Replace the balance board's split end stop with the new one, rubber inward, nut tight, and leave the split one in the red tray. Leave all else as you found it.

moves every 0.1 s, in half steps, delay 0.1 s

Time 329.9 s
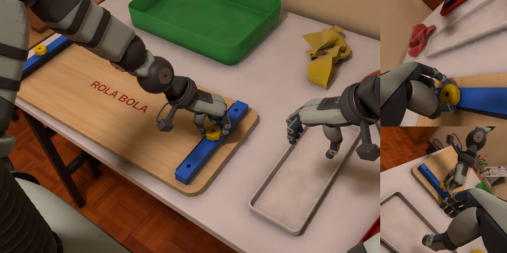C549 R541643357500600500420499560053t512506604i518572605m503572605r490572602e549568279 L499669391502600500401502487015t502480604i521442606m505462558r491465552e433565376

Lt504482498
Lt497497500i504501500
Lt496500499i504498500
Lt498502500i503497500
Lt503505500i497494500
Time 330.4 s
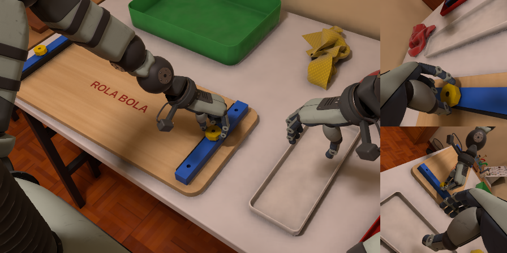C549 R541643357500600500420499560053t512506604i518572605m503572605r490572602e549568279 L499669391502600500401502487011t495477604i529446606m505462558r491465552e433565376

Lt511507501i489492500
Lt516507500i484492500
Lt514504500i486497500
Lt509497499i493504499
Lt504488498i498512498
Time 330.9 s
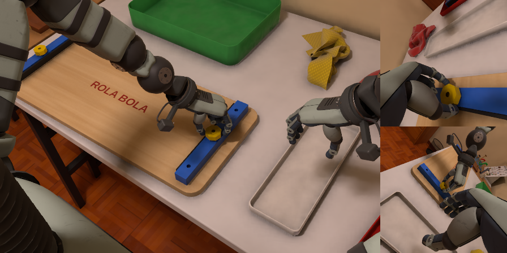C549 R541643357500600500420499560053t512506604i518572605m503572605r490572602e549568279 L499669391502600500401502487022t508484605i515436606m505462558r491465552e433565376

Lt503484497i501516497
Lt499485497i502515497
Lt499485497
Lt498484497i504515497
Lt497484497i504515496
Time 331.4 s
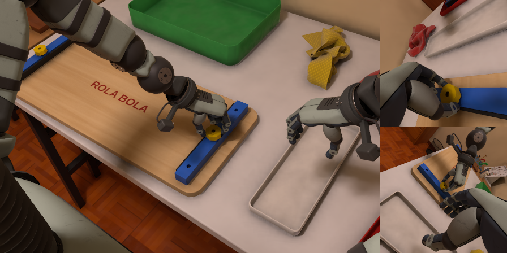C549 R541643357500600500420499560053t512506604i518572605m503572605r490572602e549568279 L499669391502600500401502487018t510482604i513440606m505462558r491465552e433565376

Lt497483497i505515496
Lt498482497i504516496
Lt499481498i502516496
Lt501481498i500516496
Lt502481498i498516496
